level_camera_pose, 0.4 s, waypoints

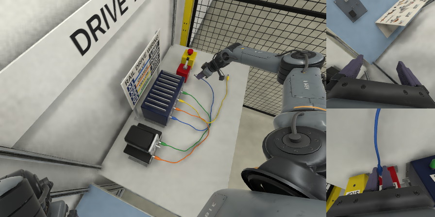R 246 730 618, -36 90 22, -53 0 -85, 14. L -258 400 -114, -25 89 -39, -92 -34 -18, 94. Base. Head -46 63. Camera 806, 0 89 45, 100 0 0
R561683404464590522447500415014 L436600221475589461408466482094 B500500500 E500500

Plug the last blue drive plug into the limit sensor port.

R556685407461591517461500408000 L436600222
